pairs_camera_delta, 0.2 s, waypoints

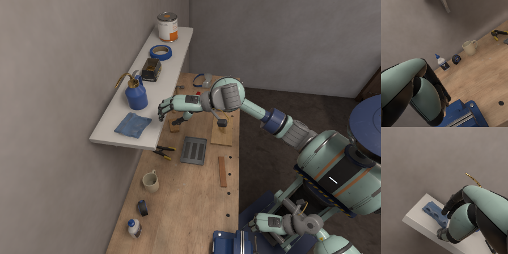R -68 -20 718, -49 51 71, -86 -39 -31, 30, tips 14 33 124, 21 78 125, 4 78 125, -12 78 122. L 255 389 833, -22 59 77, 96 27 7, 0, tips 21 -44 80, 18 -46 124, 6 -43 75, -10 -40 66. Camera 1144, 0 -64 -76

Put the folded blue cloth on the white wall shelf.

R: position x=+41 y=+7 z=-4 rotation rx=+0.1 ry=+2.0 rz=-2.3 grip=+1 thumb thumb_x=+0 thumb_y=+0 thumb_z=+0 index index_x=+0 index_y=+0 index_z=+0 ring ring_x=+0 ring_y=+1 ring_z=+0 | L: position x=+0 y=+0 z=+0 thumb thumb_x=+0 thumb_y=+0 thumb_z=+0 index index_x=+0 index_y=-1 index_z=+1 middle middle_x=+0 middle_y=+0 middle_z=-1 ring ring_x=+0 ring_y=+0 ring_z=+0
